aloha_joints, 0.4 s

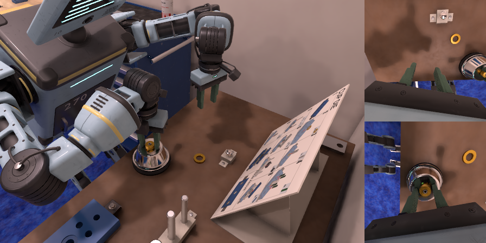R joints 117 19 -72 107 -90 106 -23, 443 -40 81, 1 1 -100, 94 35 1, 36. L joints 137 38 -89 100 -76 98 -134, 510 175 136, -1 0 -100, -29 -96 0, 46. Torso joints 336. Base. Camera 836 -423 638, -44 61 -66, 81 58 0
[2.399, 0.659, -1.555, 1.739, -1.322, 1.716, -2.337, 0.42, 2.041, 0.334, -1.257, 1.874, -1.572, 1.858, -0.407, 0.32, 0.336, 0.000, 0.000, 0.000]

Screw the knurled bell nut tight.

[2.399, 0.659, -1.555, 1.739, -1.322, 1.716, -2.337, 0.42, 2.041, 0.334, -1.257, 1.874, -1.572, 1.858, -0.409, 0.18, 0.336, 0.000, 0.000, 0.000]
